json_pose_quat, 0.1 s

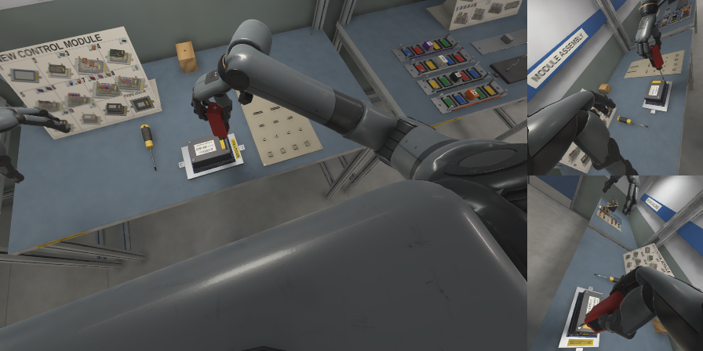R 524 -38 1137, 2 -1 -100, 42 91 0, 35, tips 24 20 124, 26 73 125, 6 71 124, -14 64 120. L 489 328 1222, 0 0 -100, -77 64 0, 96, tips 17 16 120, 29 -109 121, 6 -110 123, -18 -110 119. Base. Head -20 66. Camera 105 -20 1637, 38 -14 -91, -35 -94 0
{"right": {"position": [0.524, -0.038, 1.137], "rotation": [0.012, 0.214, 0.977, -0.005], "gripper": 0.035, "thumb": [0.024, 0.020, 0.124], "index": [0.026, 0.073, 0.125], "middle": [0.006, 0.071, 0.124], "ring": [-0.014, 0.064, 0.120]}, "left": {"position": [0.489, 0.328, 1.222], "rotation": [0.002, -0.424, 0.906, -0.001], "gripper": 0.096, "thumb": [0.017, 0.016, 0.120], "index": [0.029, -0.109, 0.121], "middle": [0.006, -0.110, 0.123], "ring": [-0.018, -0.110, 0.119]}, "base": [0.000, 0.000, 0.000], "head": [-0.353, 1.155]}

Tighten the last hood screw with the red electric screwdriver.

{"right": {"position": [0.525, -0.038, 1.137], "gripper": 0.020, "thumb": [0.022, 0.056, 0.111], "index": [0.025, 0.051, 0.119], "middle": [0.005, 0.059, 0.120], "ring": [-0.014, 0.062, 0.119]}, "left": {"thumb": [0.017, 0.015, 0.120], "middle": [0.006, -0.111, 0.123], "ring": [-0.019, -0.110, 0.119]}, "head": [-0.352, 1.155]}
